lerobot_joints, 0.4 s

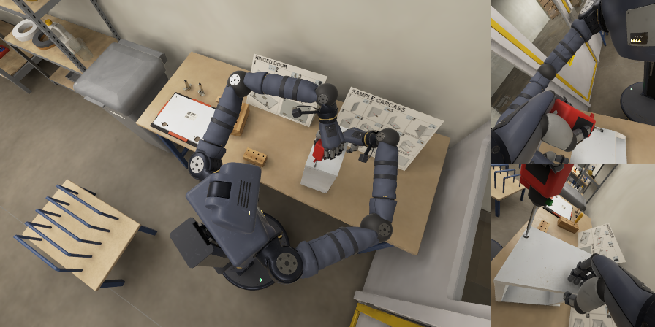R joints 82 21 -68 66 107 -82 -55, 587 -32 274, 1 3 -100, -14 99 3, 21, tips 15 29 124, 21 64 126, 4 65 125, -13 66 122, -28 68 109. L joints 117 23 -94 86 -39 75 128, 443 -13 418, 2 3 -100, 41 91 4, 30, tips 33 -25 123, 17 -74 125, 3 -66 124, -12 -62 121, -28 -83 110. Torso joints 726. Base. Camera 32 -226 1282, 17 38 -91, 78 -61 -11
{"right_j1.pos": 82.4, "right_j2.pos": 20.9, "right_j3.pos": -68.3, "right_j4.pos": 65.8, "right_j5.pos": 106.9, "right_j6.pos": -81.6, "right_j7.pos": -55.0, "right_grip.pos": 22, "right_thumb_x.pos": 15.4, "right_thumb_y.pos": 28.9, "right_thumb_z.pos": 124.0, "right_index_x.pos": 20.8, "right_index_y.pos": 64.2, "right_index_z.pos": 125.5, "right_middle_x.pos": 4.1, "right_middle_y.pos": 65.0, "right_middle_z.pos": 125.0, "right_ring_x.pos": -12.8, "right_ring_y.pos": 65.6, "right_ring_z.pos": 121.6, "right_little_x.pos": -27.8, "right_little_y.pos": 67.5, "right_little_z.pos": 109.2, "left_j1.pos": 116.7, "left_j2.pos": 23.2, "left_j3.pos": -94.4, "left_j4.pos": 86.3, "left_j5.pos": -38.9, "left_j6.pos": 75.2, "left_j7.pos": 127.9, "left_grip.pos": 31, "left_thumb_x.pos": 33.1, "left_thumb_y.pos": -24.6, "left_thumb_z.pos": 122.8, "left_index_x.pos": 17.3, "left_index_y.pos": -73.7, "left_index_z.pos": 125.5, "left_middle_x.pos": 3.1, "left_middle_y.pos": -65.5, "left_middle_z.pos": 123.7, "left_ring_x.pos": -12.0, "left_ring_y.pos": -61.7, "left_ring_z.pos": 120.6, "left_little_x.pos": -27.7, "left_little_y.pos": -82.7, "left_little_z.pos": 109.8, "t1.pos": 726.2, "forward.pos": 0.0, "left.pos": 0.0, "turn_left.pos": 0.0}

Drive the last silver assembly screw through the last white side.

{"right_j1.pos": 81.6, "right_j2.pos": 20.1, "right_j3.pos": -69.5, "right_j4.pos": 64.5, "right_j5.pos": 105.7, "right_j6.pos": -81.3, "right_j7.pos": -55.9, "right_grip.pos": 29, "right_thumb_x.pos": 15.5, "right_thumb_y.pos": 28.8, "right_thumb_z.pos": 124.0, "right_index_x.pos": 22.3, "right_index_y.pos": 78.9, "right_index_z.pos": 127.9, "right_middle_x.pos": 4.0, "right_middle_y.pos": 65.0, "right_middle_z.pos": 125.2, "right_ring_x.pos": -12.8, "right_ring_y.pos": 65.7, "right_ring_z.pos": 121.7, "right_little_x.pos": -27.7, "right_little_y.pos": 67.7, "right_little_z.pos": 109.1, "left_j1.pos": 115.2, "left_j2.pos": 22.7, "left_j3.pos": -94.5, "left_j4.pos": 85.2, "left_j5.pos": -39.0, "left_j6.pos": 76.2, "left_j7.pos": 125.3, "left_grip.pos": 16, "left_thumb_x.pos": 17.1, "left_thumb_y.pos": -69.6, "left_thumb_z.pos": 100.8, "left_index_x.pos": 20.0, "left_index_y.pos": -41.8, "left_index_z.pos": 114.5, "left_middle_x.pos": 4.4, "left_middle_y.pos": -56.4, "left_middle_z.pos": 120.4, "left_ring_x.pos": -12.0, "left_ring_y.pos": -61.5, "left_ring_z.pos": 120.6, "left_little_x.pos": -27.6, "left_little_y.pos": -82.6, "left_little_z.pos": 109.8, "t1.pos": 724.6, "forward.pos": -0.2, "left.pos": 0.0, "turn_left.pos": 0.0}
